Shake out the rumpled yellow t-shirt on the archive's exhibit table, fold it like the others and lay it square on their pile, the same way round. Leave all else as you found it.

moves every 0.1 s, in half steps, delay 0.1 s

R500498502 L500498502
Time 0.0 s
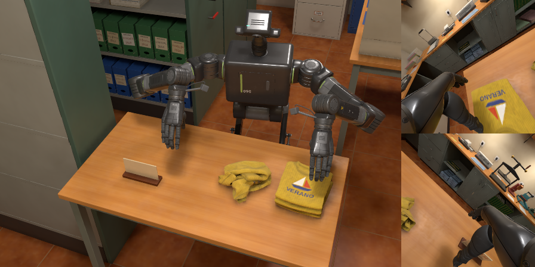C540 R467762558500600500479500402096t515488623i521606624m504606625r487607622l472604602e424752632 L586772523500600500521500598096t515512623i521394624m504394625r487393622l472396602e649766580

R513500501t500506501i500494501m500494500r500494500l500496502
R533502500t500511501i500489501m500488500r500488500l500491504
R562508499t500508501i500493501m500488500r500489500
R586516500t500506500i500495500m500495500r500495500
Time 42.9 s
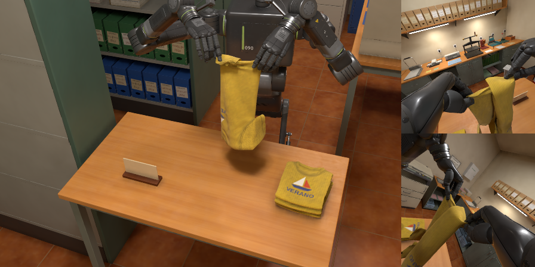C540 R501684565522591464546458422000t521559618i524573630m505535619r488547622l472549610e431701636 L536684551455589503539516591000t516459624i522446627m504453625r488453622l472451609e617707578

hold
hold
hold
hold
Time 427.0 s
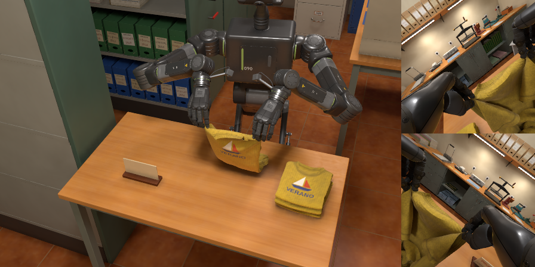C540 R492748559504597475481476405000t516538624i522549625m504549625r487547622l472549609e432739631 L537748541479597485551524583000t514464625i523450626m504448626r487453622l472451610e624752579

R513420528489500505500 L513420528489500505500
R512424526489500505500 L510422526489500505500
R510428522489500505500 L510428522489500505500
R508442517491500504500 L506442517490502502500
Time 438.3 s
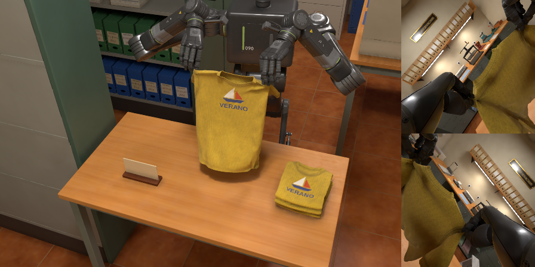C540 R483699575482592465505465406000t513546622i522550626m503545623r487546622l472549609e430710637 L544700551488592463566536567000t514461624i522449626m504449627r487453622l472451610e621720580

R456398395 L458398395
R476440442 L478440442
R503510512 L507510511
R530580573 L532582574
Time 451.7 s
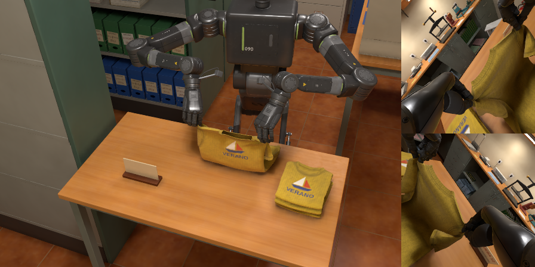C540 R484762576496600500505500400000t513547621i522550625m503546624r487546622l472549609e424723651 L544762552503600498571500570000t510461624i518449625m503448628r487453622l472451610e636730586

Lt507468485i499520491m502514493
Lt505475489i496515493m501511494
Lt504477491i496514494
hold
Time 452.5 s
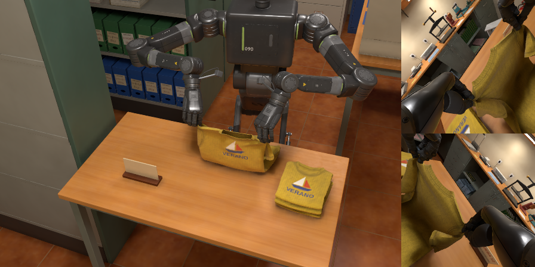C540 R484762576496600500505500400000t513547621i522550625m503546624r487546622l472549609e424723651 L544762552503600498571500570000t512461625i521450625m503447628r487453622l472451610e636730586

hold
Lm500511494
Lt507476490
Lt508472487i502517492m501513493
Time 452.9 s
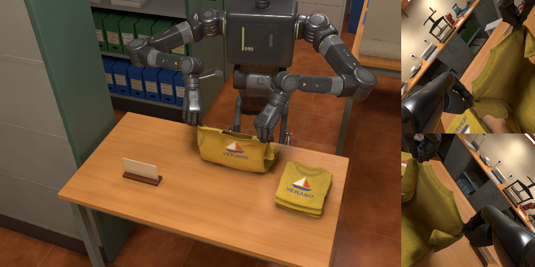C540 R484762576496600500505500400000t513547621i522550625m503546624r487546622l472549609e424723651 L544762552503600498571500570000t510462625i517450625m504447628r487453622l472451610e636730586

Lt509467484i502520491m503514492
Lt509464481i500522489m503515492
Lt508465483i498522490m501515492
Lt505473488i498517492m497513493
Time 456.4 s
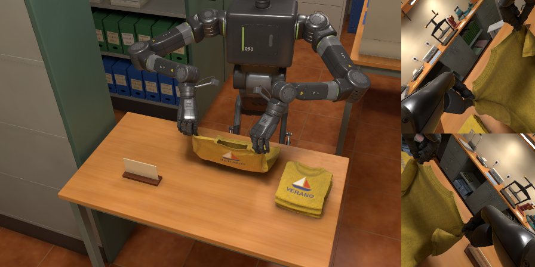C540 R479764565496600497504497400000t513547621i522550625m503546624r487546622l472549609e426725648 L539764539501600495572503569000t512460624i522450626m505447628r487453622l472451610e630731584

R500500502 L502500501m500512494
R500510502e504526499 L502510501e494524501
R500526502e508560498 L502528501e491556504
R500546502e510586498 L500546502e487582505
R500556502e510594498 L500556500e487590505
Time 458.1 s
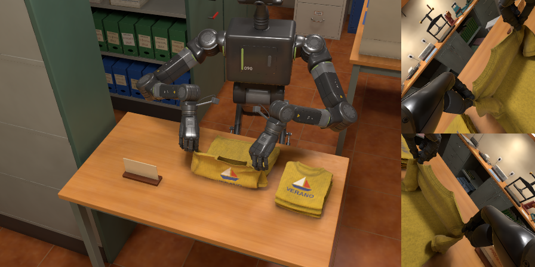C540 R479785565495600497504497400000t513547621i522550625m503546624r487546622l472549609e430763646 L539785539501600494572503569000t511460624i522450625m503447628r487453622l472451610e624767585

hold
hold
R499500496 L499502496
R496506491500502500500 L497506488
R491514482500504500500 L492514477
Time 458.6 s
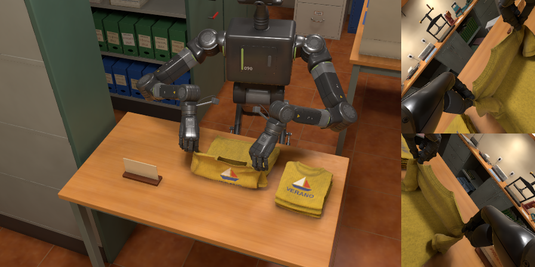C540 R479785564495600497504497400000t513547621i522550625m503546624r487546622l472549609e430763646 L539785539501600495572503569000t511460624i522450625m503447628r487453622l472451610e624767585

R490520474 L491518469502500500500
R486522468502504500500 L487522464t506475489i498515493
R486524466502506500500 L487524462501498498500t507471487i497518492m501513493
R485526464502506500500 L487526462501498498500t508467483i498521490m502515492
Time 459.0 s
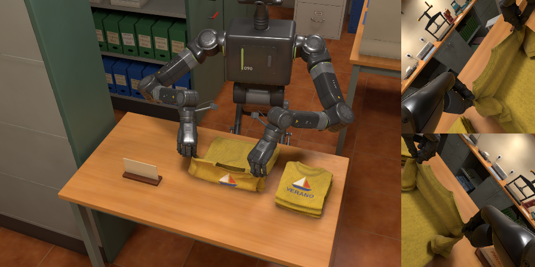C540 R476790559496600498501498400000t513547621i522550625m503546624r487546622l472549609e433765644 L536790532501600496572502569000t510460624i520450626m503447628r487453622l472451610e619767584

R486528466502506500500 L487528462t509464480i498523488m503516491
R486526466502504500500 L487528462502498500500t510460477i497524487m505516491
R486526466502504500500 L487530462502498500500t510457473i496526485m505517490
R485528464501504498500 L487530464504496499500
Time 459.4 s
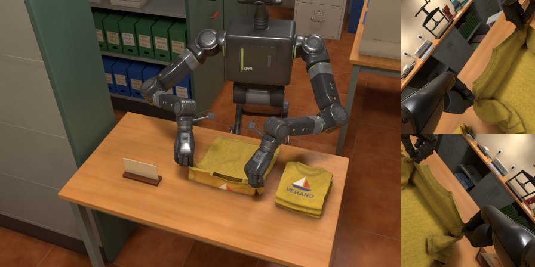C540 R473795552496600500498500400000t513547621i522550625m503546624r487546622l472549609e435767640 L533795525503600498571500570000t511459624i522450625m501448627r487453622l472451610e613767583

R485532464503504495500 L489532464504496501500
R484532467503504495500 L490532465506496501500
R486532466503504495500 L490530465506496501500
R486530466503506495500 L487530464506496501500
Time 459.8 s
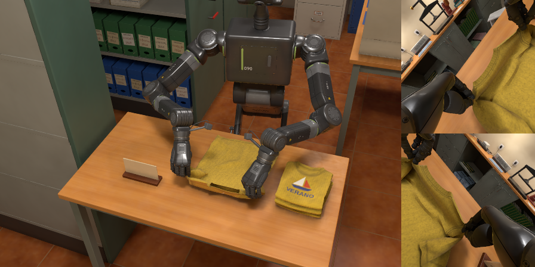C540 R470802545500600503496503400000t513547621i522550625m503546624r487546622l472549609e439769637 L531802518503600502570496572000t512459624i522450625m502448628r487453622l472451610e605766582

R485530464505506495500 L487530464506496501500
R485526464505506495500 L487528464507494502500
R486522466504506493500 L488522466507494502500
R490516474502506493500 L491518471506494501500
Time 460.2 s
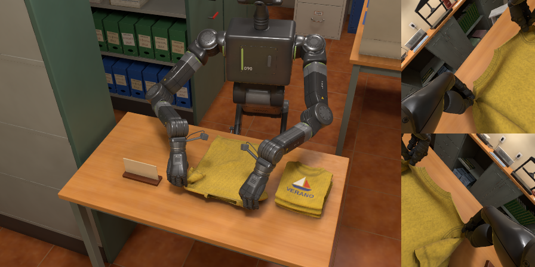C540 R468808538504600506493507400000t513547621i522549625m503546624r487546622l472549609e443769632 L527808511502600508567493574000t512459624i522450625m502448628r487453622l472451610e595762581

R493510481501504496500 L493510481504496501500
R498504490 L498504492
Lt509460477i496525487m503517491
Lt508467483i496521490m503515492
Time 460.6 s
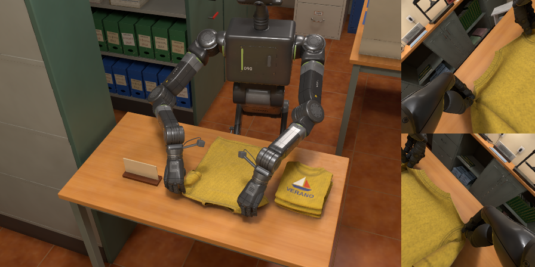C540 R466810534507599507491508401000t513547621i522549625m503546624r487546622l472549609e445769631 L526811507501599511566491575000t511459624i522450625m502448628r487453622l472451610e590759581

Lt506474488i497517492m502513493
Lt505479491i497514494m500512494
hold
hold
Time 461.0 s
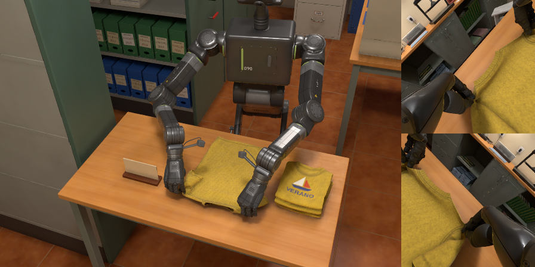C540 R466810534507600507491508401000t513547621i522549625m503546624r487546622l472549609e445769631 L526810507501599511566491575000t512459624i523451625m503447628r487453622l472451610e590759581

Li493511495
hold
Lt505478491
Li500514494
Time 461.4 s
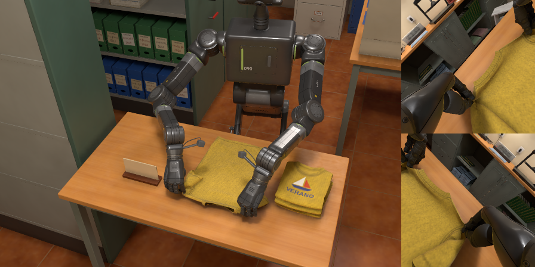C540 R466810534507600507491508401000t513547621i522549625m503546624r487546622l472549609e445769631 L526811507501599511566491575000t509459624i519451625m505446629r487453622l472451610e590759581

Lt510474489i501517493m500514492
Lt510469486i499519491m500516491
Lt507476490i496513494m501514493
Lt507478492i497511495m503512494
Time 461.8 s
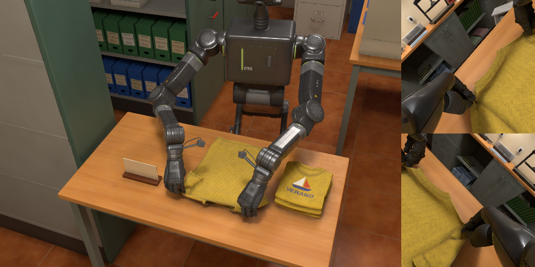C540 R466810534507600507491508401000t513547621i522549625m503546624r487546622l472549609e445769631 L526811507501599511566491575000t509459624i522453625m500447628r487453622l472451610e590759581

hold
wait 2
Lt507479491
Rt507530481i496476487m502492495r500502500l500501500 Lt507481492i497510495m503510494r500499500l500498500
R500496498t505514493i498491495m501501499r500508500l499507501 L502498500t506493497i498500499m502501496r499491501l499493501
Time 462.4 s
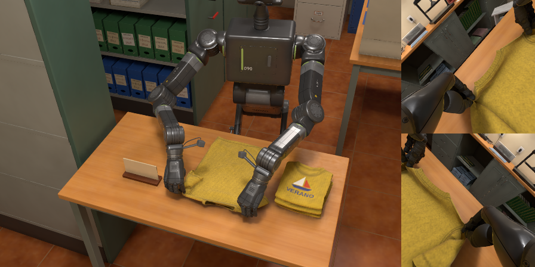C540 R466810534507600507491508401000t513547621i522549625m503546624r487546622l472549609e445769631 L526811507501599511566491575000t510459624i523452625m501447628r487453622l472451610e590759581

R499496494t502489502i499509500m500515502r499515500l498516501 L503498495t505509500i498487501m501490497r500486501l499484500
R498496492t502478503i499517500m500519502r500517501l501519500 L502496493t504516501i499482501m501487498r500484500l500484500
R498498492t503474504i498520500m500514501r501510499l501513499 L504496493t504517501i499482500m502487499r501490499
R499496494t502481502i498513499m501510500r501508500l501507499 L503496495t501510500i499490499m502493499r500492499l501492499
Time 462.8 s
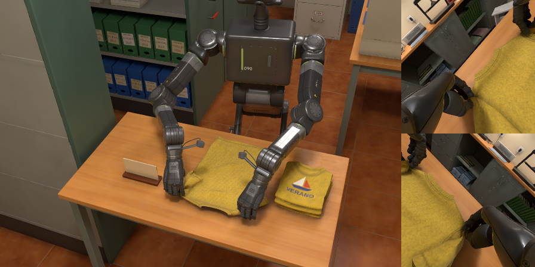C540 R466810533507600507491508401002t513541622i522558625m503558625r487560622l471563610e445769630 L526811506501599511566491575011t514465624i522441626m503438626r487440622l471438610e589758581

R499494496t500495501i500504500l500503500 L506494492t500503500i499497499
R499492496t500501500i500499500r500504500 L508490492m500501500
R501488496 L508486492
R501482498 L511484495
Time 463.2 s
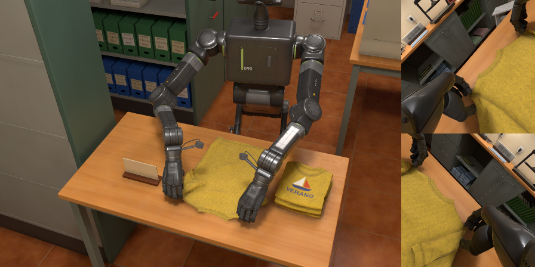C540 R465810532507600507491508401028t515525625i521569625m504568625r488568622l472570609e446768628 L527810504501599511566491575028t515475624i521432625m504432625r487432621l472430609e587756581

R503474503i500499500 L512476497
R504468507 L514468499
R507462511 L512460505
R508456515 L511456512
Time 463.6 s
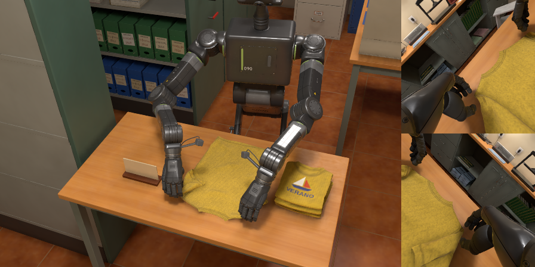C540 R465806532507600507491508401027t515525624i521568625m504568625r488568621l472571609e445767628 L529806503501599510566491575028t515475624i521432625m504432625r487432621l472430609e589755580

R507460513 L508462515
R504474509 L506476509
hold
hold
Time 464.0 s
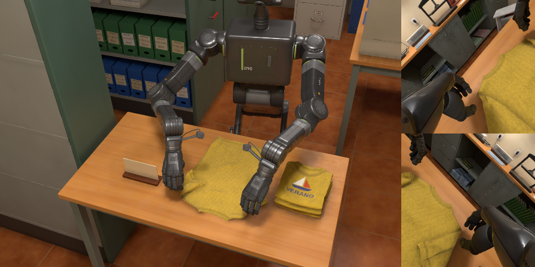C540 R466799534507600507491507401027t515525624i521568625m504568625r488569621l472571609e443765629 L530800505501599510566492575028t515475624i521432625m504432625r487432621l472430609e593755579

hold
R505494505499494502500t500498500i500502500m500502500r500502500l501502500 L504488517498506500500t500502500i500498500m500497500r500497500l500497500
R508488508497488503500 L507478537496510501500t500503500r500496500
R513482513495480503500 L514466565492518502500i500498500m500497500e571532503
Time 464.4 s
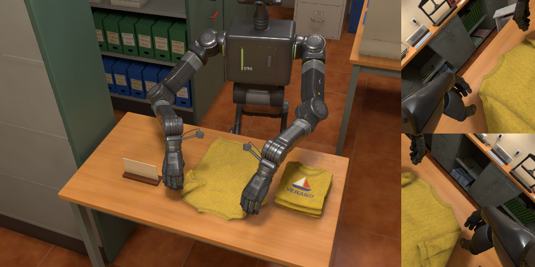C540 R466799534506600507492507401028t515525624i521568625m504568625r488569621l472571609e443765629 L530799505501599510566492574028t515475624i521431625m504432625r487432621l472429609e594755579

R516480517493474504500 L514458585492524502500
R519480518491468506500 L514456600490528502500
R517482519491466506500e481492515 L511462606490532502500
R517488519493468506500 L507474607495534503500
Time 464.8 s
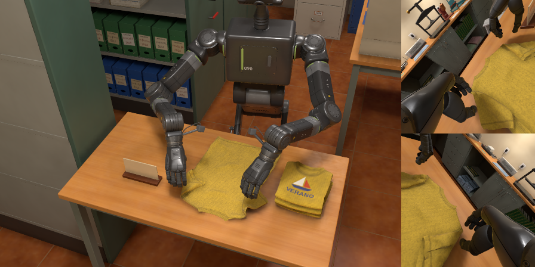C540 R469796536503600503508503400031t515523624i521570625m504570625r488570621l473572609e441765632 L532792520501600504576497564033t515477624i521429625m504429625r487428621l472427609e609762581

R517494519495470503500 L502486609497536503500
R517496519498472500500 L496496610500538500500
R514496517500472500500 L488498612500540500500
R514498517500474500500 L478498612502540500500
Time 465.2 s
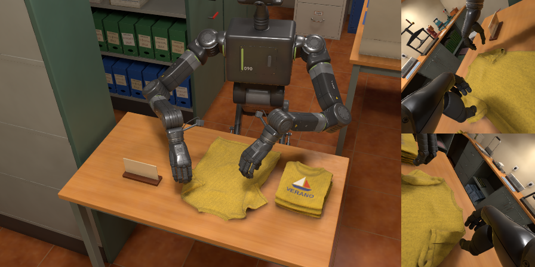C540 R472795540500600500528500404031t515523624i521570625m504570625r488570621l473572609e438764634 L532789540500600499589500545033t515477624i521429625m504429625r487428621l472427609e619768584

R512498518500474500500 L472500614502540500500
R514498517500474500500 L466500613502540500500
R514498517500474500500 L464498614502540500500
R516498517500474500500 L460498608502540500500e473506500
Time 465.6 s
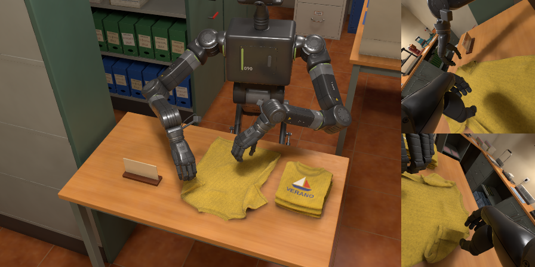C540 R474795543499600500545500411031t515523624i521570625m504570625r488570621l473572609e437764635 L527789562500600499598500520033t515477624i521429625m504429625r487428621l472427609e619771586

R516498517500476500500 L460498606502540500500
R516500517500478500500 L459504603500536500500
R516504517500480500500 L459510601500534502500
R516506517500480500500 L454520600500532502500
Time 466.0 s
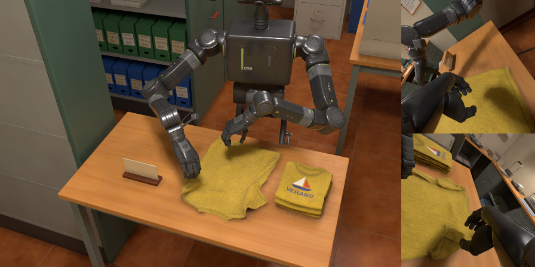C540 R477795546499600499560500420031t515523624i521570625m504570625r488570621l473572609e437764636 L518789585501600499600499491033t515477624i521429625m504429625r487428622l472427609e611773587

R518508514500482500500 L451526596502530500500
R518510514502482500500 L450532590502528500500
R517510512500484500500 L452532582500526500500
R515508511500486500500 L461528567500522502500
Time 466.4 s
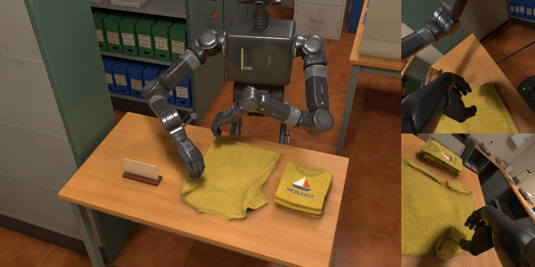C540 R480797549500600500570500429031t515523624i521570625m504570625r488570621l473572609e438765636 L508795603501600500596499471033t515477624i521429625m504429625r487428621l472427609e600777589

R510506508500492500500 L474520545500516502500
L487510524
R505500503500498500500
hold
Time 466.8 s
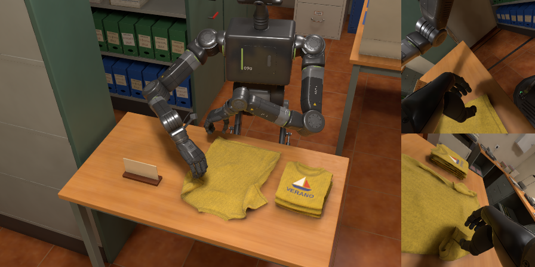C540 R481799550500600500573500432031t515523624i521570625m504570625r488570621l473572609e438766636 L503799611500600500593500462033t515477624i521429625m504429625r487428622l472427609e596779591

L502498501500500500500
hold
R502498500500502500500 L501500504
R504504499500504500500 L499506504
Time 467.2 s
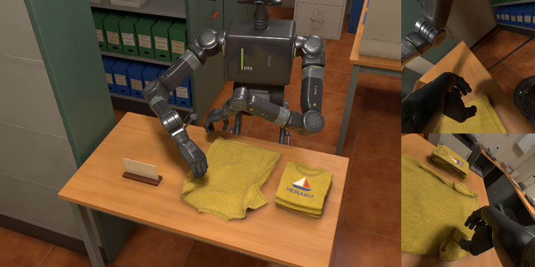C540 R482799550500600500574500433031t515523624i521570625m504570625r488570621l473572609e438766636 L503799611500600500593500462033t515477624i521429625m504429625r487428621l472427609e596779591

R507510496500506500500 L498514509500502498500
R511518493500510500500 L498522511497502497500
R510522491500512500500 L497528513497502497500
R511526493500512500500 L497532511499502496500
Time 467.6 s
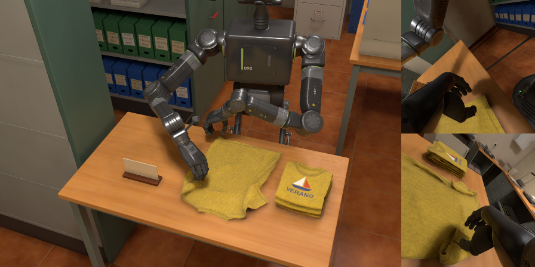C540 R483802548500600500570500428031t515523624i521570625m504570625r488570621l473572609e439767636 L502803613502600499592498461033t515477624i521429625m504429625r487428621l472427609e595780592

R507528494500510500500 L498532507
R505530497 L501532504
R504528499 L500526502498500500500
R502520501499500502500 L502520501
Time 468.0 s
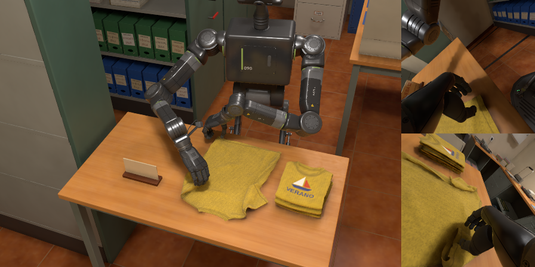C540 R484808547500600500566500425031t515523624i521570625m504570625r488570621l473572609e441770636 L502809613503600499592496461033t515477624i521429625m504429625r487428622l472427609e595782594

R500512502 L502512501
hold
R502500500
hold
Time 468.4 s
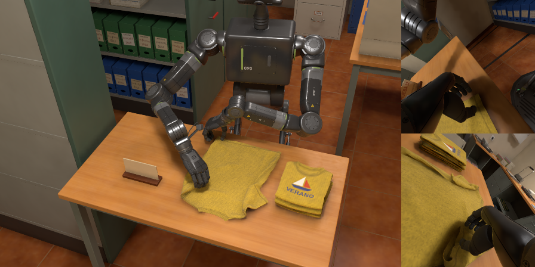C540 R483810547499600500566500425031t515523624i521570625m504570625r488570621l473572609e441771636 L502811613503600498592496461033t515477624i521429625m504429625r487428621l472427609e595783595

R502498501
hold
R502498501 L500500502
R502500501 L500504502
R502502501 L502506501
R502504501 L502504501
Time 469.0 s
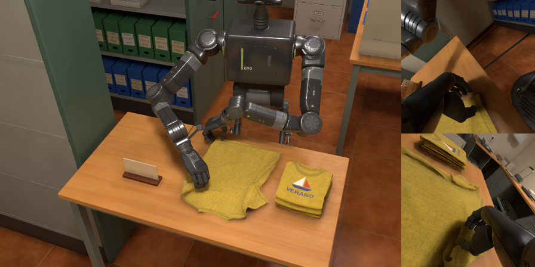C540 R484810547499600500566500425031t515523624i521570625m504570625r488570621l473572609e441771636 L501812613503600498592496461033t515477624i521429625m504429625r487428621l472427609e595783595

L502504500
R502502501 L502504501
R500502502 L502504501
R500504502 L502504501
